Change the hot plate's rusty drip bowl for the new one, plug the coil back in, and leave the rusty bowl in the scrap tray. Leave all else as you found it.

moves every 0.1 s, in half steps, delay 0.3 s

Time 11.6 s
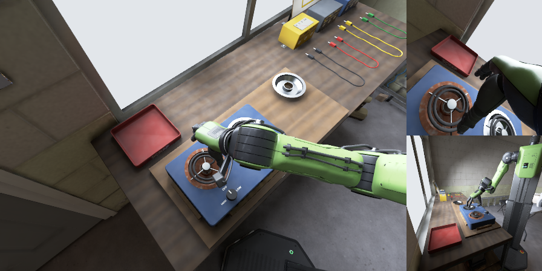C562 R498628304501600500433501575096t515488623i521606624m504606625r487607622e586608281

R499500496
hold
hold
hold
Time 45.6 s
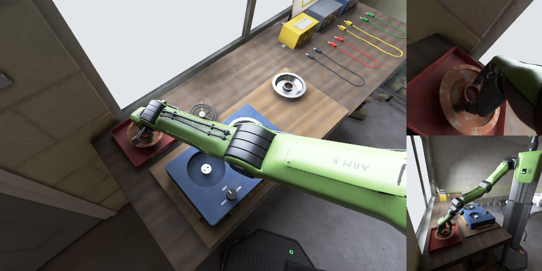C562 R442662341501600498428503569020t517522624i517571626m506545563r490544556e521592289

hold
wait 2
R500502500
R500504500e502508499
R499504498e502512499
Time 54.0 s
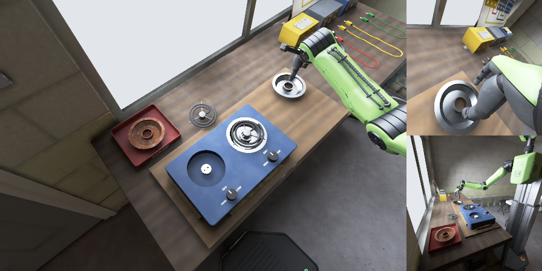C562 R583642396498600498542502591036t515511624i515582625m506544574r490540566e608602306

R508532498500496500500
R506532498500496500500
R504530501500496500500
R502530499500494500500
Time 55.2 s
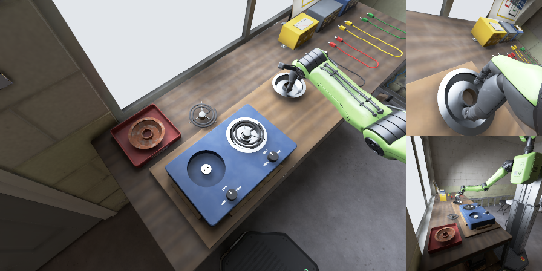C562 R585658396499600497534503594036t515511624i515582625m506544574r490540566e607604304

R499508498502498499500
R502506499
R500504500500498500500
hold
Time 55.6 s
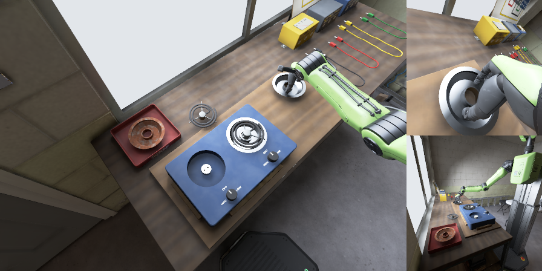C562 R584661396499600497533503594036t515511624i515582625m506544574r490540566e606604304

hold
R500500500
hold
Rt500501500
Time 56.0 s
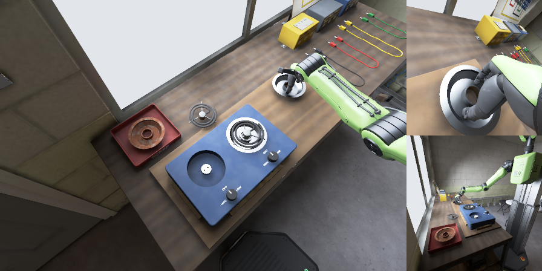C562 R584662396499600498532503595036t515511624i515582625m506544574r490540566e606605303

Rt500506500i500495500m500500499
R500500500t500503500i500497500m500499500
R502502499t500507500i501493500m500500499
Rt501515498i502485498m500500497r500500497
Rt502525494i503475494m500500497
Rt503533489i504468489m500500497r500500497
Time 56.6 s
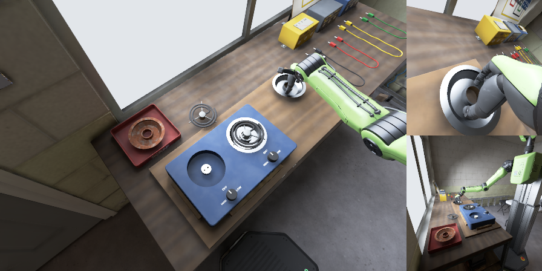C562 R585662396499600498532503595031t515515624i515579625m506543574r490540566e606605304

Rm500500497r500500497
Rt502533489i503467488m500500497
Rt502529491i501470490m500500497r500500497
Rt503521495i500478494m500500497r500501497
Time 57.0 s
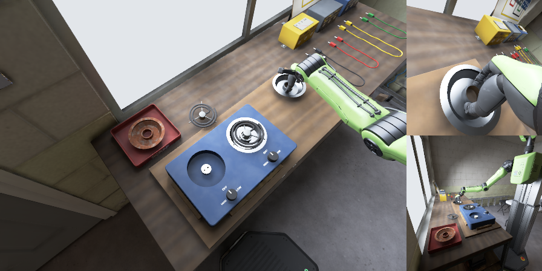C562 R585662396499600498532502595020t516522624i518572625m506544570r490540562e606605303

Rt503514497i500486497m500500497
Rm500500497r500501497
hold
Ri502485497m500501498r500501498
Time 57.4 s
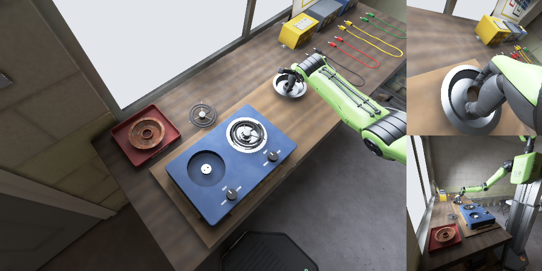C562 R585662396499600498532502595021t514522624i515572625m506544567r490541559e606605303

R500498500500502500500t502517497i502484497r500501499
R501492498t502515497i502485497m500501499
R501486498500504500500r500501500
R500478500500506500500
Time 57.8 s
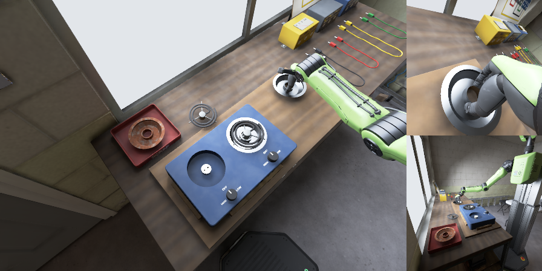C562 R585662396499600498532502595021t515521624i515573625m506544564r490542556e606605303

R500472500500506500500
R498464501500506500500t500515497
R500458500500508500500t501518496i503481496
R501450502500510500500t501522494i503478494
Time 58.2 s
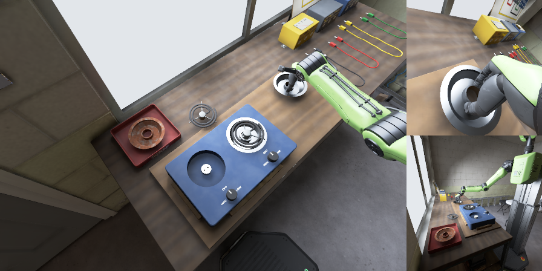C562 R585659396499600498535503594022t516522624i515573625m506545563r490543556e607604304

R501446502500510500500t502525493i504475493
R498446501500510500500t502529491i504472491
R499450498500508500500t502532490i504469489
R499454498500508500500t503533489i504467488
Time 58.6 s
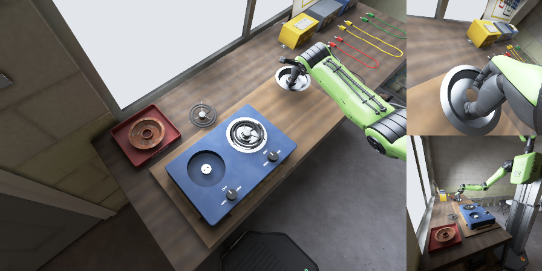C562 R585651396499600498540503592022t516522624i515572625m506545563r490543556e608603304

R499460498500506500500
R499470498500504500500i497468487
R499478498t512531488i485472487
Rt518530489i489469486
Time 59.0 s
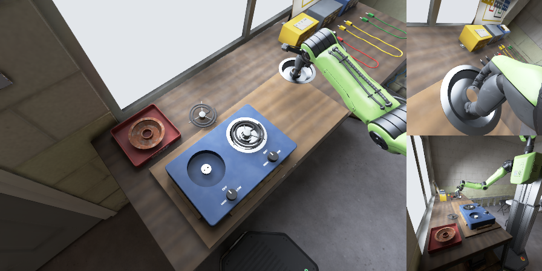C562 R585640396498600498546502589018t512524624i531569625m506545563r490543556e609601307

Rt517532488i501468487
Rt507534487i505470489
Rt499534488
Rt496533489
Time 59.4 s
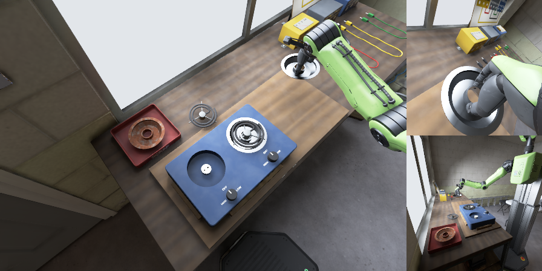C562 R585636396498600498547502588021t516522624i514571625m506545563r490543556e609600307

B500500510
Rt496533489 B500500527
R496498499 B500500546
B500500558
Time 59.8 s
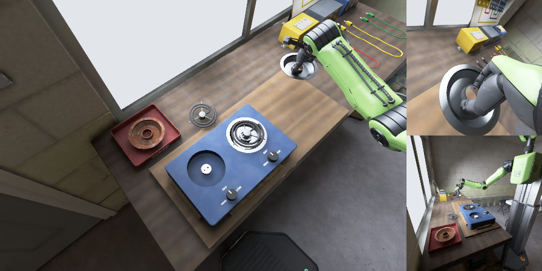C562 R585636396499600498547502588020t522522624i514571625m506545563r490543556e608600307

R496498499 B500500564
R499498498 B500500563
B500500555
Rt500534488i506469489 B500500540
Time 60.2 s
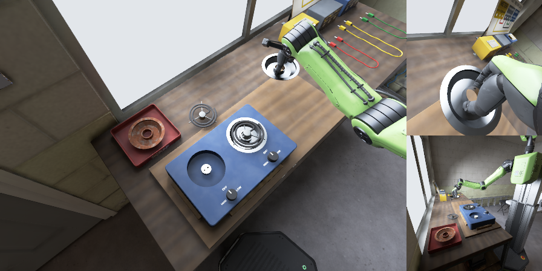C562 R563636395498600498537502593021t518522624i514571625m506545563r490543556e596600310

B500500520
R502500501
R505500503500502500500
Rt510532489i494469487
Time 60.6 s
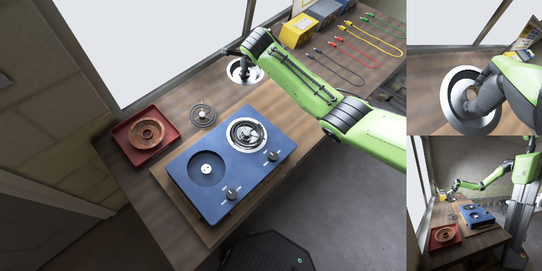C562 R531636389499600498521502598020t516522624i520571625m506545563r490543556e578600311

Rt513531489
hold
Rt512532488i496468487
hold
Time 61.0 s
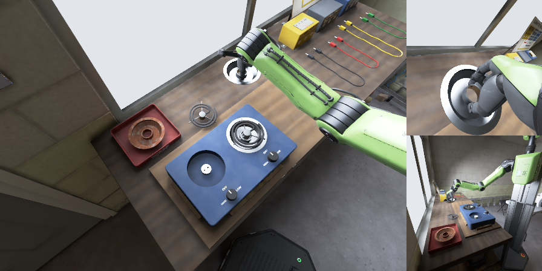C562 R531636390499600498521502598018t509524623i526570626m506545563r490543556e578600311

hold
R499500496t509531489i496470488
R495500491500498500500t509527491i495474490
R492500481t507524493i495477492
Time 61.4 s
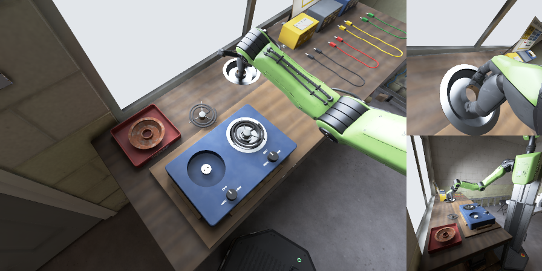C562 R531636390499600498521502598020t515523624i524571626m506545563r490543556e578600311

R490500474500496500500t503522494i498480494
R488498466500494500500t498520495i501483496
R486496460500492500500t496519495i502485496
R484496455499490498500t495518496
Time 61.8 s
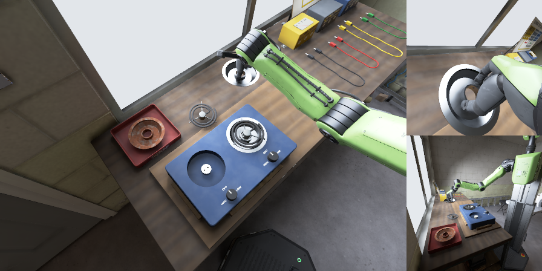C562 R530636387499600498520503598020t524522624i515571625m506545563r490543556e579602310

R480498450499486498500t496517496i502485496
R476502443500484500500t497516496
R474504437500482500500
R473502433500478500500
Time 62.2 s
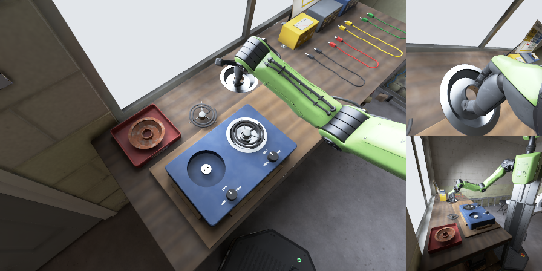C562 R527636379500600498514502599021t521522624i514572625m506545563r490543556e582606306

R473500431500476500500t499515497
R470502430498474501500i503484497
R468502428498472501500t498515497
R467500426498470501500
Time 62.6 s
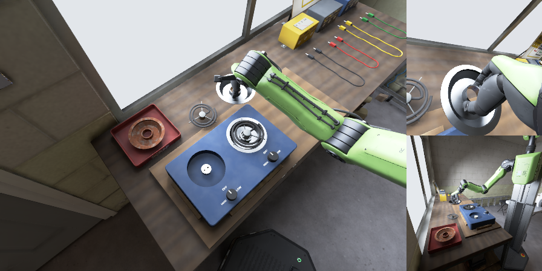C562 R522636365500600498499502600021t519522624i514572625m506545563r490543556e584611300

R469498426498470501500
R469500428500470500500
R471502427500468500500
R471500425498468501500
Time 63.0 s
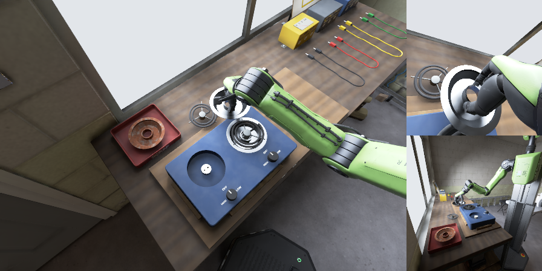C562 R516636350500600498479502598021t517522624i515572625m506545563r490543556e585616293

R468500424498468501500
R469498426498468501500
R472498429500468500500
R473498433500470500500
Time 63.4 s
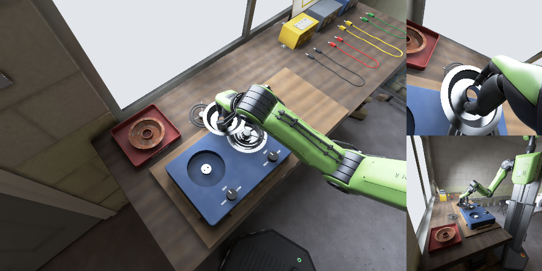C562 R510636335501600498457502590021t517522624i515572625m506545563r490543556e583621284

R474502437500472500500
R477500438500472500500
R477498440500474500500t499516496
R479498444500476500500
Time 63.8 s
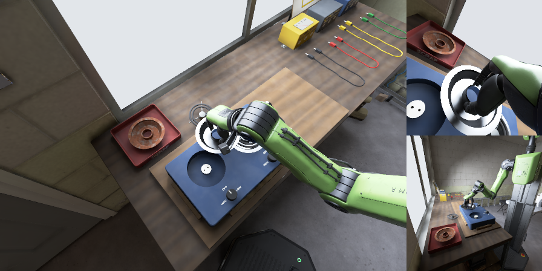C562 R505636321501600498438502579021t517522624i515572625m506545563r490543556e580625274

R480502450500478500500
R482506455500480500500
R486510460500482500500
R489516472498488501500
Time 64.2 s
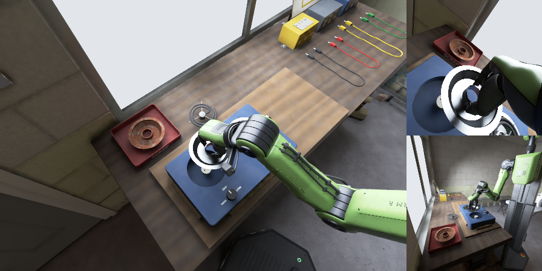C562 R500636309501600498425502566021t515522624i515572625m506545563r490543556e577627265

R493522483498492501500
R496524493
R498520499
R498516501
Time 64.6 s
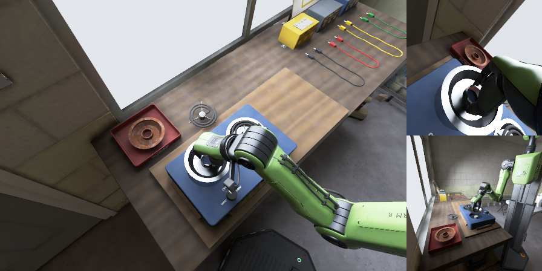C562 R498638302501600498418502557021t515522624i515572625m506545563r490543556e576628258

R500510500500500500500
R500506500
R500504500
R500504500
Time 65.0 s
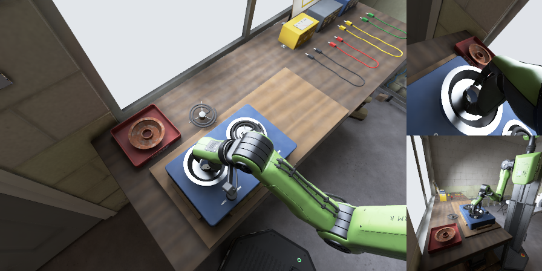C562 R497643301502600498417502556021t515522624i515572625m506545563r490543556e577628257

hold
hold
hold
hold
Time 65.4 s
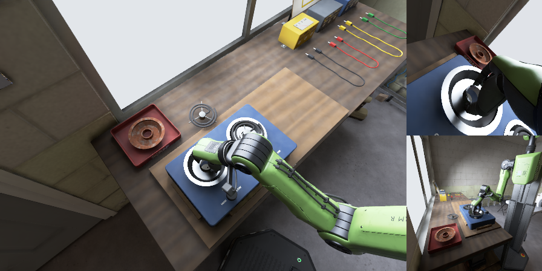C562 R497644301502600498417503556021t515522624i515572625m506545563r490543556e577628257

R499502498500498500500
R499506498
R499508496
R499508498
R500508500
R500508500
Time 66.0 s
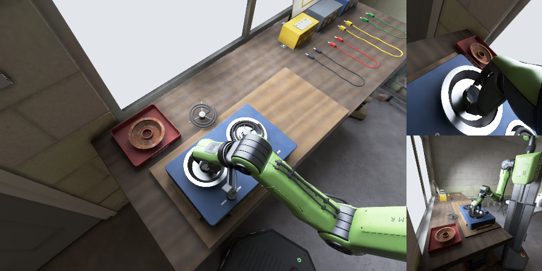C562 R497645301502600498417503555021t515522624i515572625m506545563r490543556e577629257

R500508500
R500508500
R500508500
R500510500
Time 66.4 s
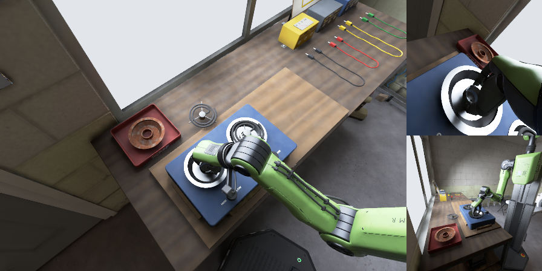C562 R497646301502600498417503555021t515522624i515572625m506545563r490543556e578629256

R498510499
R498508499
R500508500
R502508499
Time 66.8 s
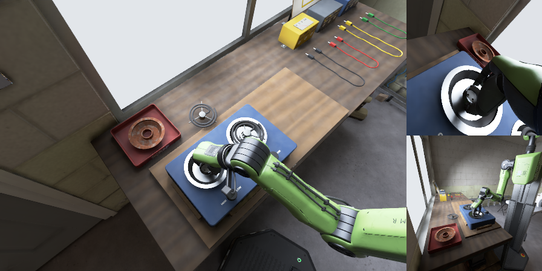C562 R497649301502600498417503555021t515522624i515572625m506545563r490543556e579629256

R502506499
R500506500
R500506500
R500504500
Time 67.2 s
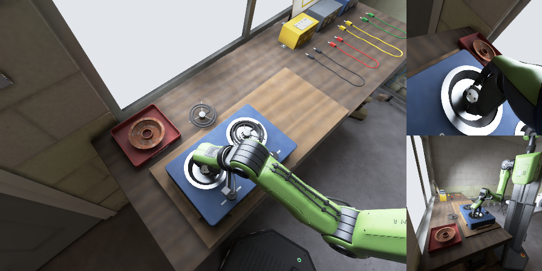C562 R497650301502600498417503555021t515522624i515572625m506545563r490543556e579629255

R500502500
R500504500
hold
R500500500
Rt502515496
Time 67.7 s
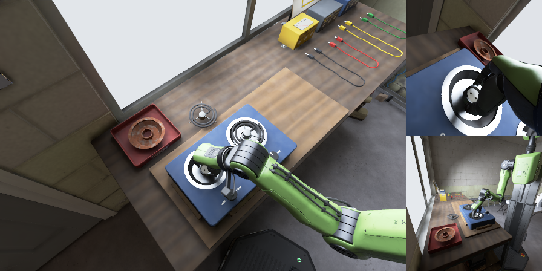C562 R497651301501600498417502555021t515522624i515572625m506545563r490543556e579629255

hold
hold
hold
hold
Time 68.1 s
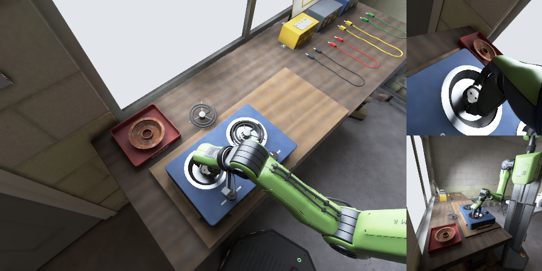C562 R497651301502600498417502555021t515522624i515572625m506545563r490543556e579629255

R502500499t501512498i501488498
Rt500504499i500496499
Rt500499500i500501500
Rt500498500i500502500
Rt500497500i500503500
Rt500496500i500504500
Rt500495500i500506500m500499505r500498504
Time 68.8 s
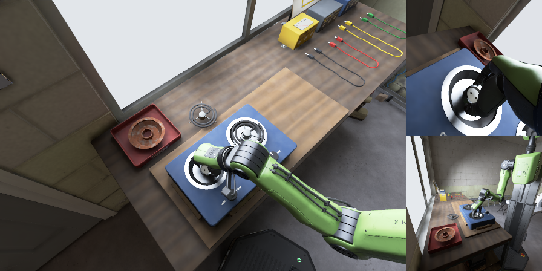C562 R497651301502600498417502555025t515519624i515574625m506545563r490543556e580629255

Rt500496500i500506500m500499506r500497506
Ri500503500m500500506r500497507
Rm500500506r500499506
Ri500499500m500500505
hold
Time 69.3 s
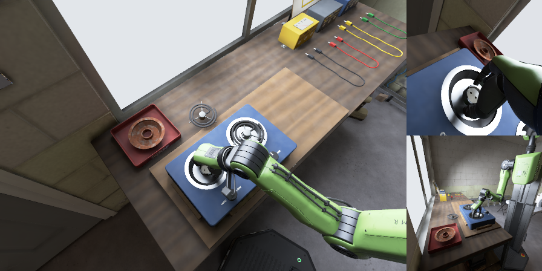C562 R497651301502600498417503555032t515514624i515581625m506544568r490541561e580629255

Rm500500502r500500501
hold
hold
R500498500
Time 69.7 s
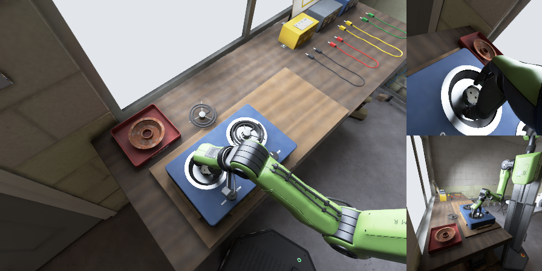C562 R497651301502600498417503555033t515514624i515580625m506544574r490540566e580629255

R500494500
R498488501
R498482501
R498476501
R498470501
R499464509500502500500
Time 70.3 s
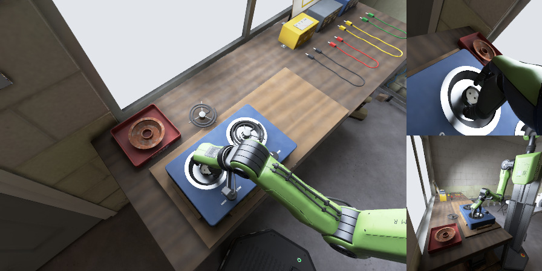C562 R497649301502600498417502555033t515514624i515580625m506544574r490540566e579629256

R500462519500506500500
R499470536500512500500
R499480551500518500500t500504500i500496500
R500492563501522502500t500507500i500492500
